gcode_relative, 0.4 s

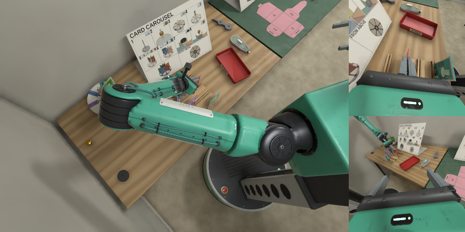R 400 -343 1037, 34 87 -35, 92 -39 -5, 110. L 486 267 861, 33 -69 -64, -90 -43 0, 2. Base. Camera 45 525 1767, 31 -10 -95, -32 -95 0

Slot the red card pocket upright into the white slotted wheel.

T2 G91 G1 X0.3 Y-0.6 Z5.0 A-0.2 B0.1 C0.2 S0.3
